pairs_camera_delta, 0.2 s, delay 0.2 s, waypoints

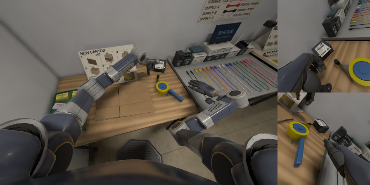R 404 17 661, -5 41 91, -26 -89 38, 28, tips 56 104 74, 26 141 100, 4 153 102, -17 144 97, -40 123 85. L 92 -163 719, 13 59 79, -47 74 -47, 40, tips 15 -19 124, 21 -74 125, 4 -74 125, -13 -75 121, -28 -77 109. Base. Head 3 56. Camera 1436, 0 -56 -83

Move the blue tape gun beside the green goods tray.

R: position x=+0 y=+0 z=+0 rotation rx=-0.1 ry=-0.5 rz=-0.2 grip=-1 thumb thumb_x=+0 thumb_y=+0 thumb_z=+0 index index_x=+1 index_y=+2 index_z=-3 middle middle_x=+0 middle_y=-1 middle_z=+0 ring ring_x=+0 ring_y=+0 ring_z=+0 little little_x=+0 little_y=+0 little_z=+0 | L: position x=+90 y=+64 z=+5 rotation rx=+3.1 ry=-3.2 rz=+4.9 grip=+1 thumb thumb_x=+0 thumb_y=+0 thumb_z=+0 index index_x=+0 index_y=-1 index_z=+0 middle middle_x=+0 middle_y=+0 middle_z=+0 little little_x=+0 little_y=+0 little_z=+0 | base forward=+0 left=+0 turn_left=+0.0 | head pan=+0.6 tilt=-0.7
